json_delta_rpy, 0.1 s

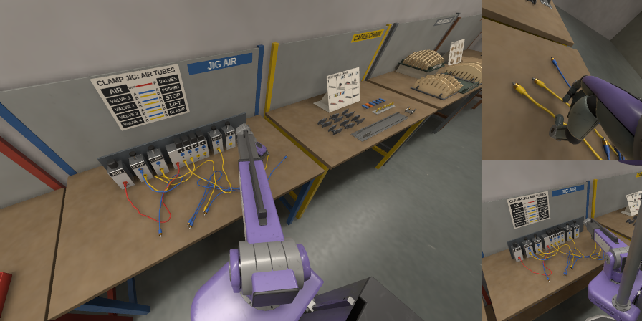R 518 -471 53, 10 -1 -100, -80 -60 -7, 12, tips 17 26 104, 17 70 105, 6 36 87, -9 31 78, -19 32 70. Base. Camera 16 117 838, 51 -45 -73, -66 -75 0

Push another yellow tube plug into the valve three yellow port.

{"arm": {"position": {"x": 5.6, "y": -8.9, "z": -2.1}, "rotation": {"roll": -0.5, "pitch": 0.7, "yaw": -1.2}}}
